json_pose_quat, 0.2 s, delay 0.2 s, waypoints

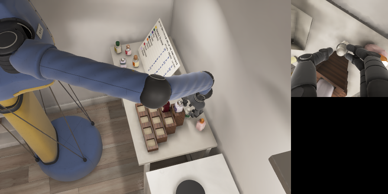R 850 -315 86, -9 24 -97, 44 -86 -26, 38, tips 0 -31 177, 15 29 178, -15 30 178. Base. Camera 383 -1058 1456, 14 54 -83, 97 -25 1
{"arm": {"position": [0.850, -0.315, 0.086], "rotation": [0.130, -0.964, -0.230, 0.015], "gripper": 0.038, "thumb": [0.000, -0.031, 0.177], "index": [0.015, 0.029, 0.178], "middle": [-0.015, 0.030, 0.178]}, "base": [0.000, 0.000, 0.000]}

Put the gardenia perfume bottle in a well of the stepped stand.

{"arm": {"rotation": [0.132, -0.966, -0.223, 0.015], "gripper": 0.028, "thumb": [0.000, -0.024, 0.176], "index": [0.015, 0.024, 0.178], "middle": [-0.015, 0.025, 0.178]}}
